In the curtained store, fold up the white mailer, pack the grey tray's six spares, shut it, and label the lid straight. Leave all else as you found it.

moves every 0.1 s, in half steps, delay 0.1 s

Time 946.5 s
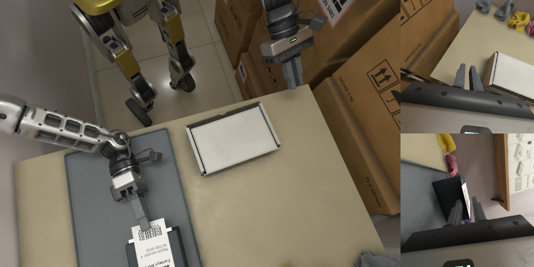C574 R474640226544500410500400500024e396594289 L564631313539564434414500450011e543612420

R498500502502500500476
hold
R500500500
hold
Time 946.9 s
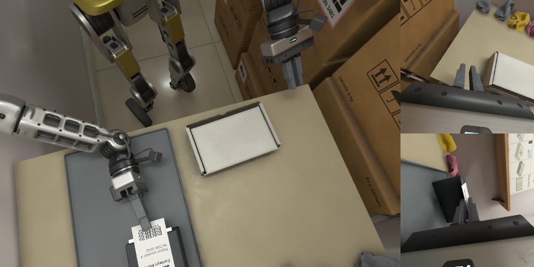C574 R474640227544501410500400499000e395593289 L564631313539564434414500450011e543612420

R500496500
R500488502
R500476504
R499468506
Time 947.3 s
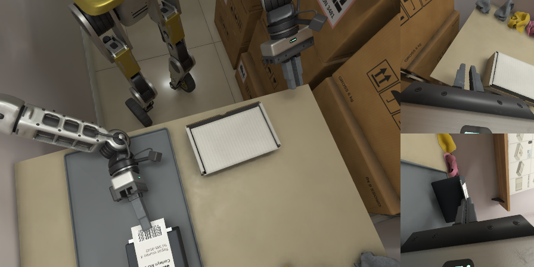C574 R474639226544501410500400499000e395593289 L564631313539564434414500450011e543612420

R497464506
R495458507e483474492
R495454509
R497470508
